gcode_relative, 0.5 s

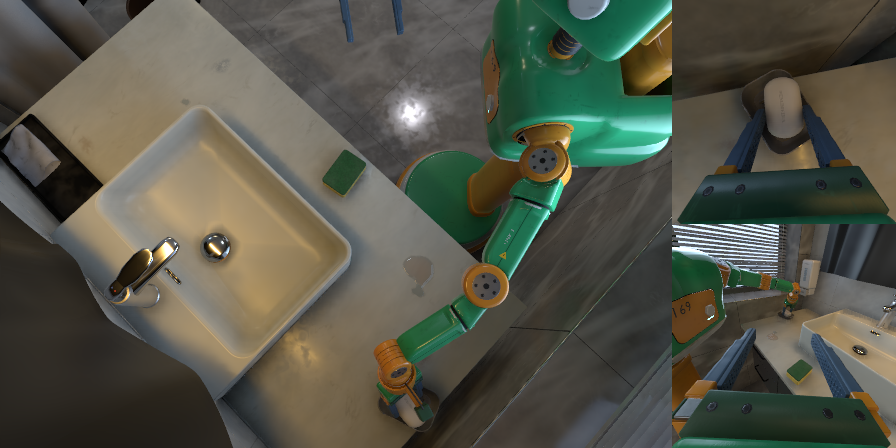R 347 -89 305, -14 97 -18, 99 14 -2, 80. L 280 600 42, -21 45 -87, 80 59 12, 54. Camera 414 422 1109, 1 -19 -98, -100 1 -1

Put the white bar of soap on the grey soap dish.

T2 G91 G1 X0.3 Y0.8 Z-1.1 A0.2 B0.1 C0.4 S68.5
